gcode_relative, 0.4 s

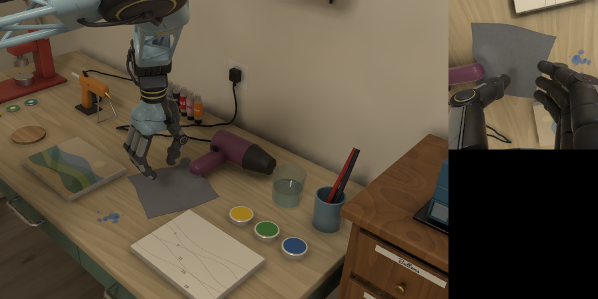R 680 -22 851, 1 -1 -100, -97 23 -1, 42, tips 0 -33 176, 30 32 178, 0 32 179, -30 32 178. Camera 40 -830 1534, 62 57 -53, 69 -73 2

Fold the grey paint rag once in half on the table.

G91 G1 X5.9 Y-0.6 Z0.6 A0.0 B0.0 C4.5 S46.4
M100 (thumb) 0.0 -2.5 -0.1
M100 (index) 0.0 2.9 -0.2
M100 (middle) 0.0 2.6 -1.1
M100 (ring) 0.0 3.1 -0.1
